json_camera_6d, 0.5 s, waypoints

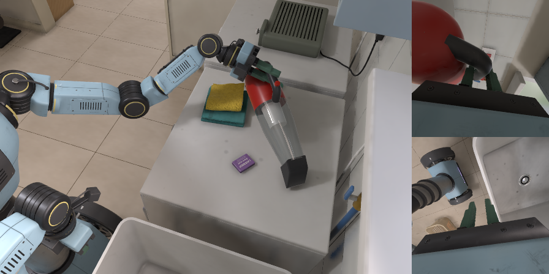R -294 251 745, -1 61 79, 89 37 -27, 22. L 200 -178 951, 89 45 -1, 21 -44 -87, 25. Camera 858, 1 -61 -79
{"right": {"position": [-0.294, 0.251, 0.745], "rotation": [0.458, -0.701, 0.547, 0.889, 0.371, -0.269], "gripper": 0.022}, "left": {"position": [0.200, -0.178, 0.951], "rotation": [0.394, -0.778, 0.489, 0.211, -0.442, -0.872], "gripper": 0.025}}

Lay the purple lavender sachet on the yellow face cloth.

{"right": {"position": [-0.295, 0.251, 0.744], "rotation": [0.458, -0.702, 0.546, 0.889, 0.371, -0.269], "gripper": 0.022}, "left": {"position": [0.226, -0.134, 0.993], "rotation": [0.480, -0.653, 0.586, 0.161, -0.591, -0.791], "gripper": 0.000}}
